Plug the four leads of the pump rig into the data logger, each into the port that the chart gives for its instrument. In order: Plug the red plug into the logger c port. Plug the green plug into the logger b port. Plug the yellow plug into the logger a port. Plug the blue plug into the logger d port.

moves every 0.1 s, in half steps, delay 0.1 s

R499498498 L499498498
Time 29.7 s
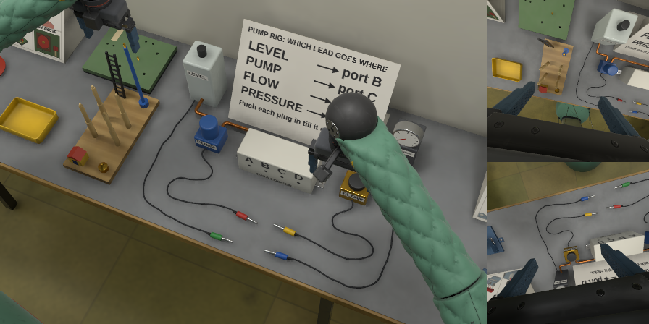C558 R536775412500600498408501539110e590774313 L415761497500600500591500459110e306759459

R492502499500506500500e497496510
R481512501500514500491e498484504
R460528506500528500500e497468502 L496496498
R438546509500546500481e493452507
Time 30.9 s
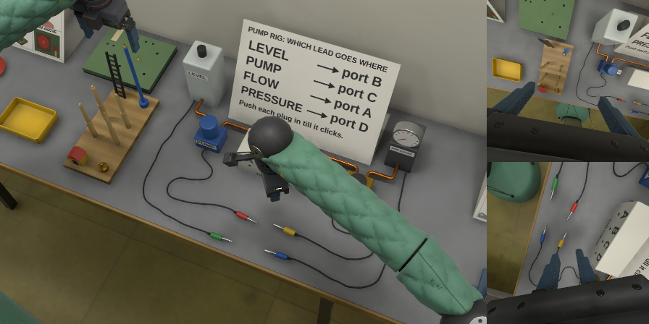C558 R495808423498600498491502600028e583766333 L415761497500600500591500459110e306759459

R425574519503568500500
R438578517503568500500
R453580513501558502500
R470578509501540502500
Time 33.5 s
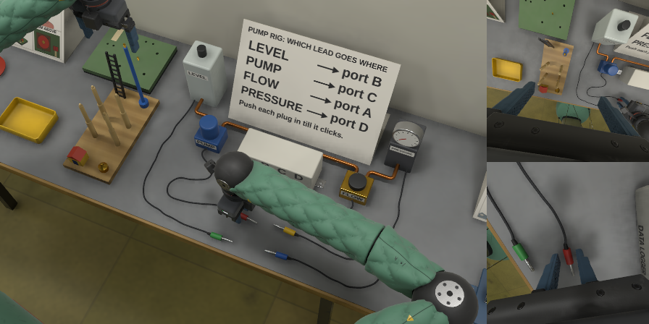C558 R480844428498600500550501586028e577781347 L415761497500600500591500459110e306760459

R499504498
hold
hold
hold
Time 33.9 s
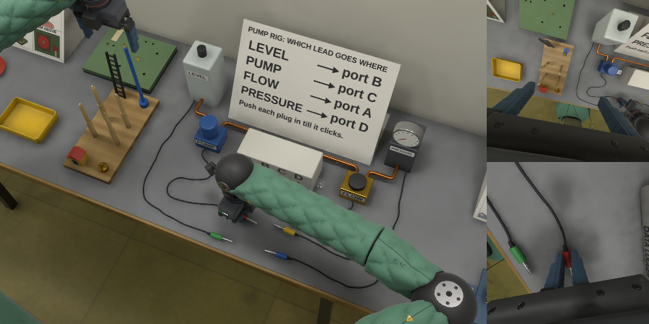C558 R479846428498600500550501586012e577782347 L415761497500600500591500459110e306760459

hold
R500496497
R503490498
R504482499
R516468506
R532456511500498500500
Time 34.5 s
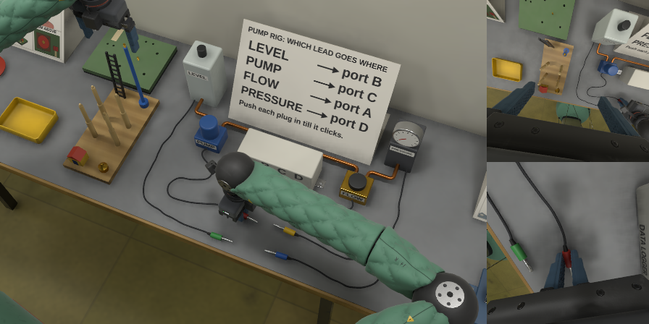C558 R480843428498600500550501586012e578781347 L415761497500600500591500459110e306760459

R552458517500486500500e507484483
R565474525500468500500e511488478
R566488527500446500500
R559494524500422500500
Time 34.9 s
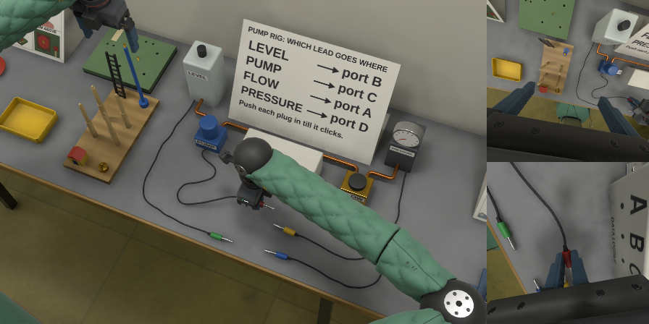C558 R493837433498600499529501596012e580778341 L415761497500600500591500459110e306760459

R542498517502410499500
R523500508502408499500
R508500501499406498500e497502507
R501498502499404498500
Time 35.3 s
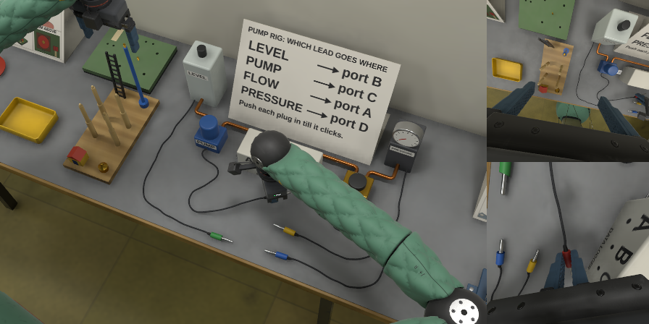C558 R500837435498600499470501595012e581779339 L415761497500600500591500459110e306760459

R498496501500408500500
R500500497500410500500
R502502496500426500500
R500502497500448500500e497504507
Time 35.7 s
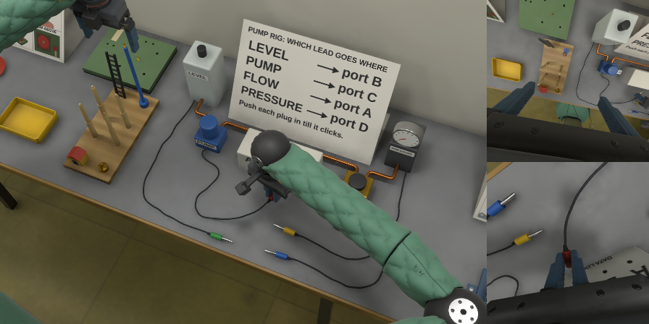C558 R500837435500600498414501552012e581780339 L415761497500600500591500459110e306760459

R499498498500472500500
R497496500500488500500
hold
hold
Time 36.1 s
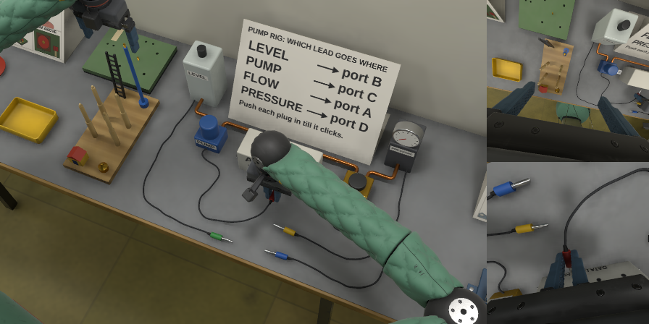C558 R500838435500600498408501540012e581779339 L415761497500600500591500459110e306760459

hold
R502498499
R501498502
R503498505
R503496508
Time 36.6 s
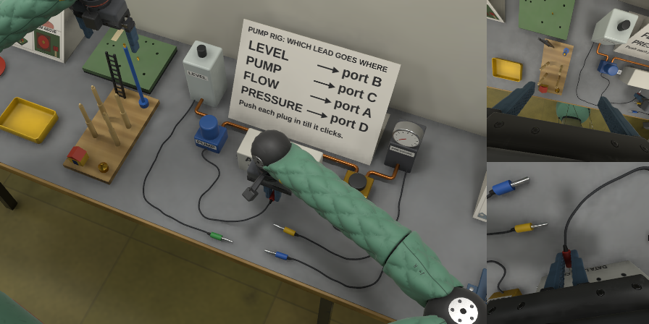C558 R501838436500600498409501540012e581779339 L415761497500600500591500459110e306760459

R504496509
R504496509
R504496509
R503496508
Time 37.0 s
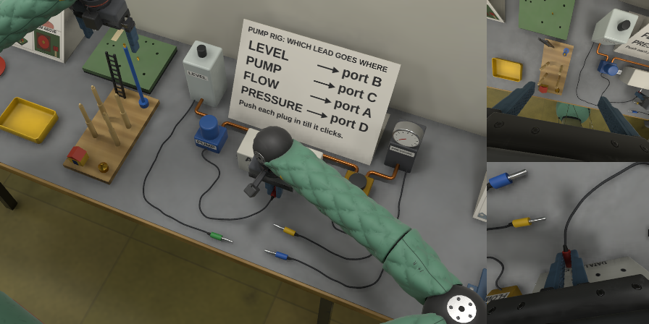C558 R502838438500600498409501541012e581779340 L415761497500600500591500459110e306760459

R502496506
R505498507
R506498508
R506496508
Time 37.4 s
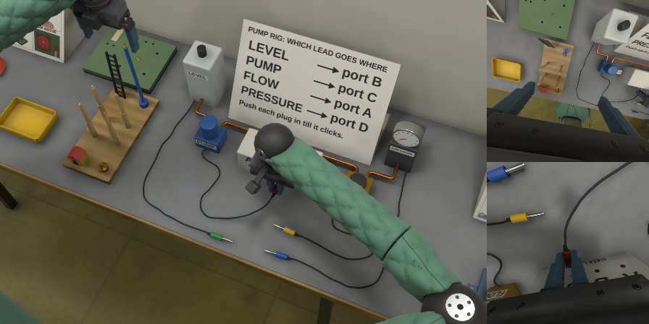C558 R503837440500600498408501540012e580780341 L415761497500600500591500459110e306760459

R506496508
R507496510
R505498511
R506498513
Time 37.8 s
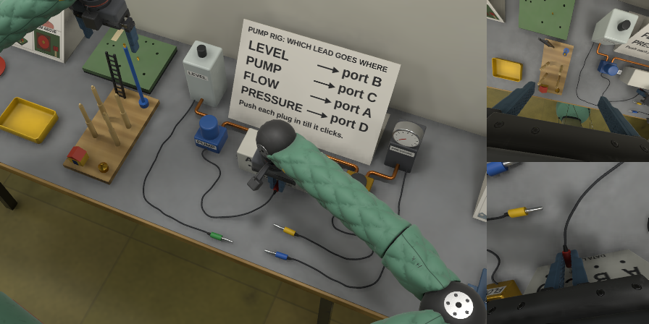C558 R503837442500600497408501540012e580780342 L415761497500600500591500459110e306760459

R508498514
R509496516
R509498513
R508498511
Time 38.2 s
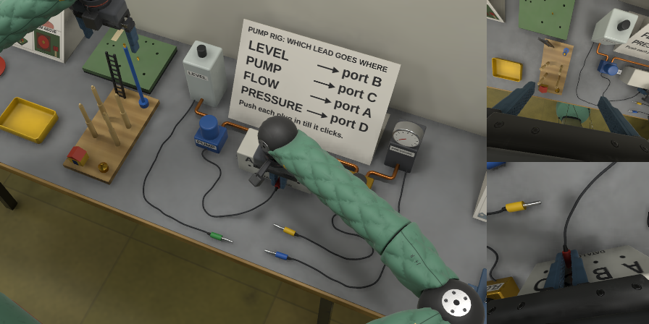C558 R504837444500600497408501540012e579780343 L415761497500600500591500459110e306760459

R506498508
hold
hold
hold
R502498503
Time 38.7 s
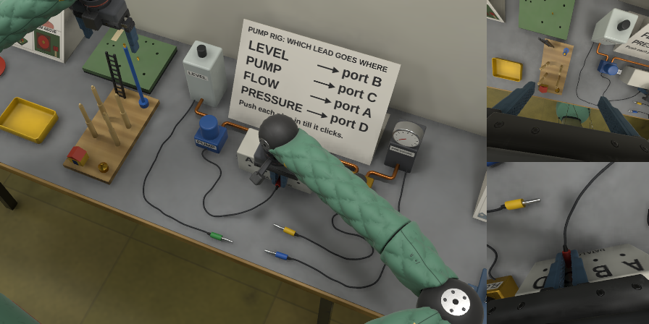C558 R505837445500600497408501540012e579780344 L415761497500600500591500459110e306760459

R502498499502500499515
hold
hold
R498496497503500500500
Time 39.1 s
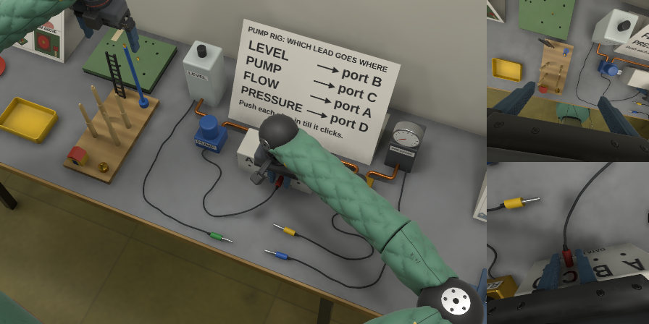C558 R505838445500600497408501540027e579780344 L415762498500600500591500460110e306760459

hold
R499486496 L499496496
R498476497500504500500
R485466489500516500500
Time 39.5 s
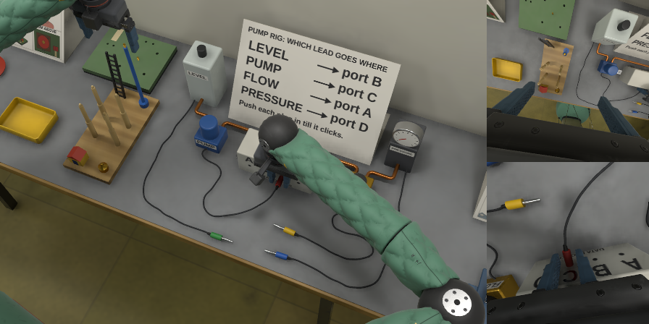C558 R504835445500600498409501541027e579779343 L415761497500600500591500459110e306760459

R469462478500530500500e496484508
R452472460500546500500e494484509
R439486448500560500500
R432494442500568500500
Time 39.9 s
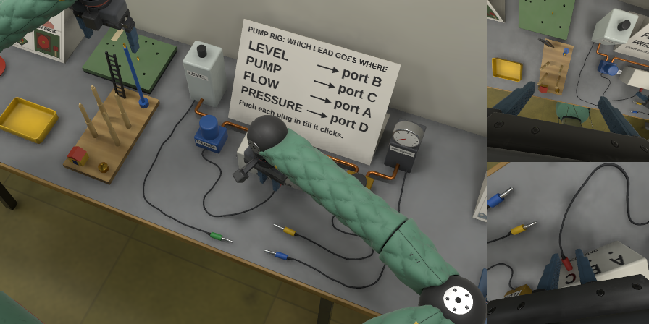C558 R497830439500600498423501563027e579776343 L415761497500600500591500459110e306760459

R434496441500570500500
R431500441500570500500
R428502443500568500500e489496522
R424502444500568503500e484494529
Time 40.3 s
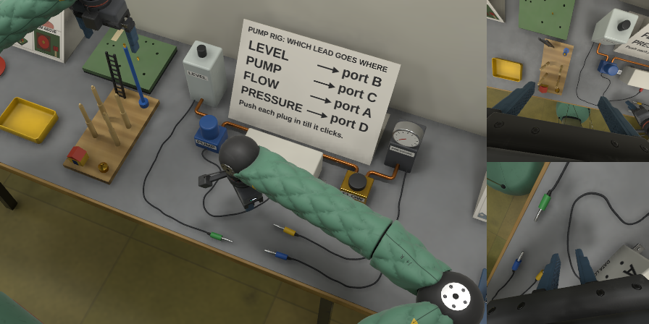C558 R480831426499600499469501595027e577774346 L415761497500600500591500459110e306760459

R425502443500570503500
R435510450500568500500
R448520461500562500500
R465520471500548500500
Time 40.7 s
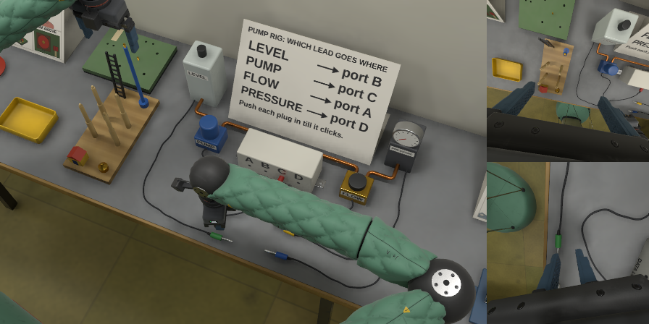C558 R467832417499600500513500599027e575773351 L414761497500600500591500459110e306760459

R483512483498530501500
R494506492500516503500
hold
R500498497
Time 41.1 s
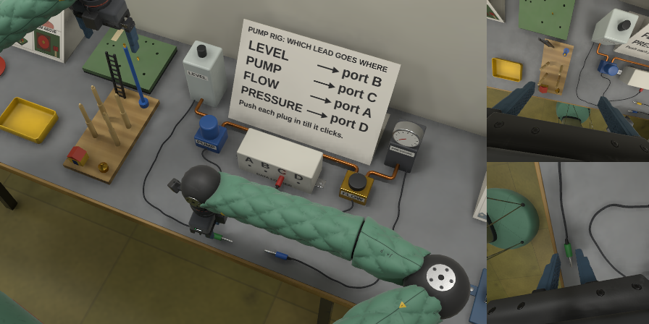C558 R463835415498600500532501595027e574775353 L415761497500600500591500459110e306760459

hold
R500498497
R502510496500502500500
R504522495502506499500e498510501
R505528497502506499500 Le510500503
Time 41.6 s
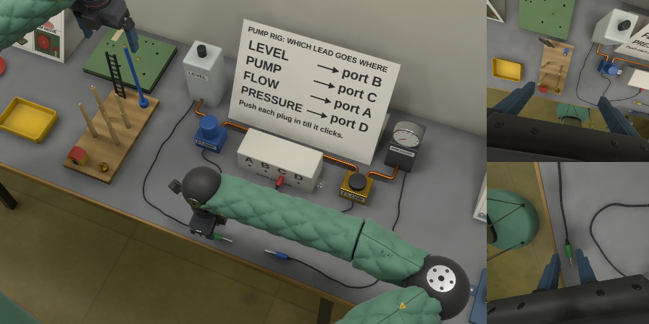C558 R463837414498600500533501594027e574776353 L414761497500600500591499459110e306760459

R504530499500506500500
R502530499
R500526497
R500516497
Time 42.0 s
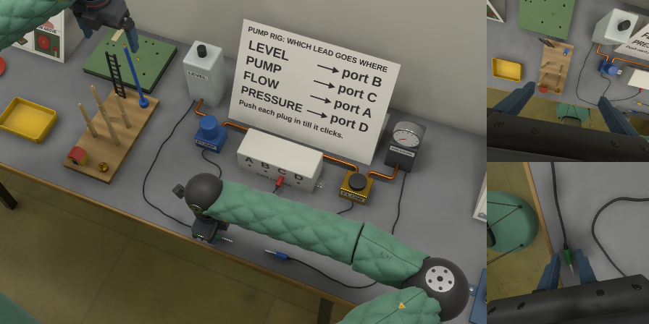C558 R464845414498600500537501593027e574779353 L414761497500600500591500459110e306759459

R500510497500500500472
hold
hold
hold
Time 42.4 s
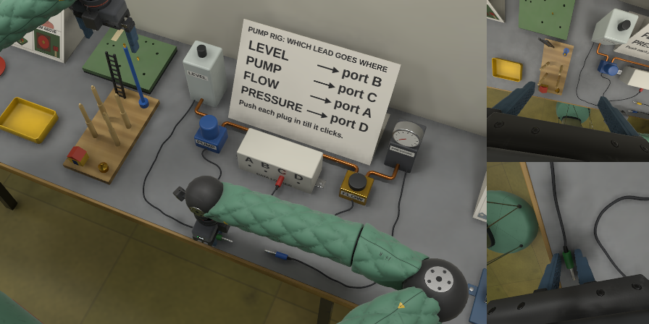C558 R464846414498600500537501593013e574780353 L415761497500600500591500459110e306759459

hold
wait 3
R500494497
R503486500500498500500
R505476504500494500500
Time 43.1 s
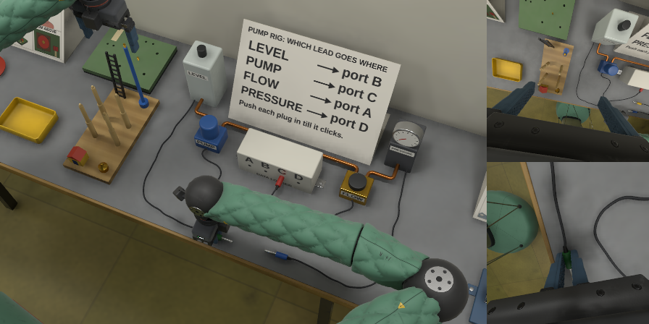C558 R464845414498600500536501593012e574779353 L415761497500600500591500459110e306759459

R515462514500478500500
R526454526500460500500
R539464541500438500500
R549482549500424500500
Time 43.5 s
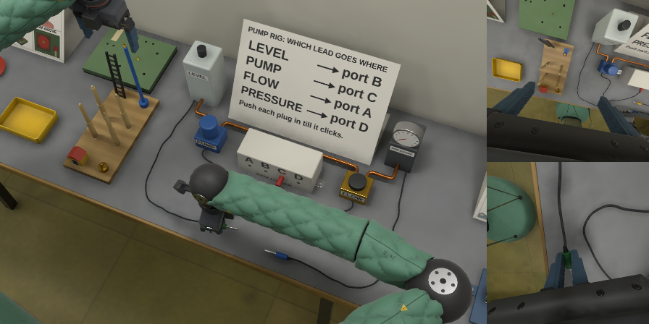C558 R468838419498600499515501599012e575776352 L414761497500600500591500459110e306759459

R557492553500418500500e508504487
R557496553500416500500e507502490
R554498552502414499500
R550498550502414499500
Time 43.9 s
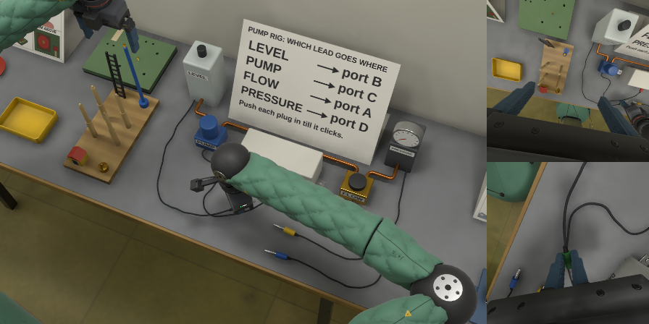C558 R480837430499600498456501590012e576776349 L415761497500600500591500459110e306760459

R547500545500418500500
R540496540500426500500
R527498528502442499500
R513502515502462499500e497506507
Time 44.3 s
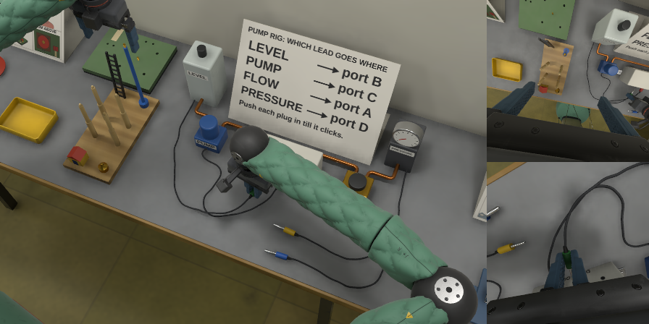C558 R490837439500600498412501548012e577778348 L415761497500600500591500459110e306759459

R505500504500480500500e496502508
hold
hold
hold
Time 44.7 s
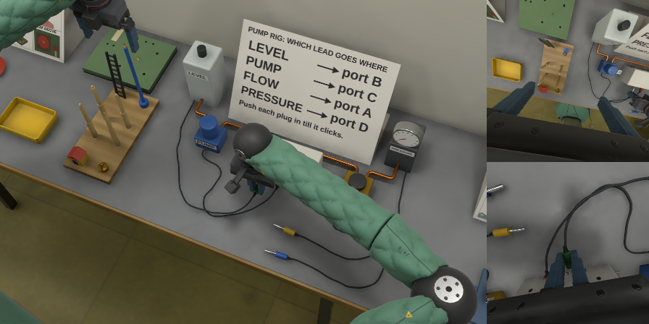C558 R491838440500600498408501540012e577778349 L415761497500600500591500459110e305759459

hold
R501498502
R502496506
R503496508
R504496509
